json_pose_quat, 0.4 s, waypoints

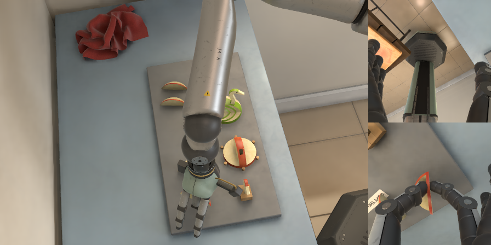R 443 -478 66, 4 1 -100, 99 14 4, 0, tips 0 -10 145, 23 83 143, 0 6 147, -23 83 143. L 485 -19 333, 0 0 -100, 0 -100 0, 126, tips 0 76 145, 23 -74 147, 0 -74 147, -23 -74 147. Base. Camera 883 -119 1270, -41 -36 -84, -57 82 -8
{"right": {"position": [0.443, -0.478, 0.066], "rotation": [0.013, 0.656, 0.754, 0.016], "gripper": 0.000, "thumb": [0.000, -0.010, 0.145], "index": [0.023, 0.083, 0.143], "middle": [0.000, 0.006, 0.147], "ring": [-0.023, 0.083, 0.143]}, "left": {"position": [0.485, -0.019, 0.333], "rotation": [0.001, -1.000, 0.000, 0.001], "gripper": 0.126, "thumb": [0.000, 0.076, 0.145], "index": [0.023, -0.074, 0.147], "middle": [0.000, -0.074, 0.147], "ring": [-0.023, -0.074, 0.147]}, "base": [0.000, 0.000, 0.000]}

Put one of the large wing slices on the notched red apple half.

{"right": {"position": [0.443, -0.478, 0.075], "rotation": [0.012, 0.655, 0.756, 0.016], "thumb": [0.000, -0.006, 0.143], "index": [0.023, 0.085, 0.141], "middle": [0.000, 0.001, 0.145], "ring": [-0.023, 0.085, 0.141]}}
